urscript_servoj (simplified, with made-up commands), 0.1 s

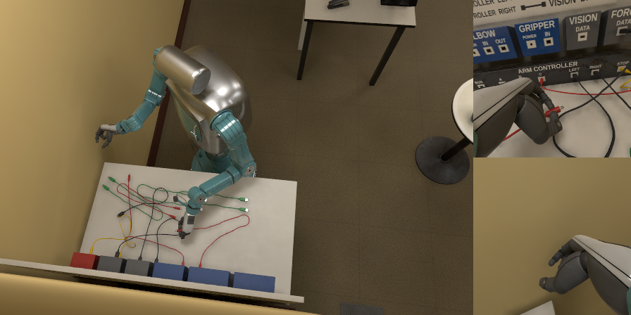R joints 22 13 -32 119 -36 -95 120, 527 -206 190, 80 14 -58, 18 -98 0, 17, tips 15 24 125, 15 70 125, 7 43 74. L joints -4 14 4 114 -12 -61 78, 471 359 44, 53 -20 -83, -46 -88 -8, 0, tips 18 -36 106, 19 -56 108, 6 -46 62. Torso joints 381. Base. Camera 395 836 1781, -20 -32 -92, -79 61 -4
right: servoj([0.3763, 0.2195, -0.5660, 2.0731, -0.6232, -1.6565, 2.0944])
right: rq_move(210)
right: set_thumb([0.015, 0.024, 0.125])
right: set_index([0.015, 0.070, 0.125])
right: set_middle([0.007, 0.043, 0.074])
left: servoj([-0.0665, 0.2433, 0.0692, 1.9909, -0.2118, -1.0611, 1.3665])
left: rq_move(254)
left: set_thumb([0.018, -0.036, 0.106])
left: set_index([0.019, -0.056, 0.108])
left: set_middle([0.006, -0.046, 0.062])
set_torso([0.381])
set_base([0.000, 0.000, 0.0000])

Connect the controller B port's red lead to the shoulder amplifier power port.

right: servoj([0.3758, 0.2195, -0.5664, 2.0743, -0.6238, -1.6572, 2.0943])
right: set_index([0.015, 0.069, 0.125])
left: servoj([-0.0955, 0.2431, 0.1081, 2.0371, -0.2153, -1.1009, 1.3726])
left: rq_move(255)
left: set_thumb([0.019, -0.045, 0.101])
left: set_index([0.021, -0.046, 0.102])
set_base([0.000, 0.000, 0.0004])
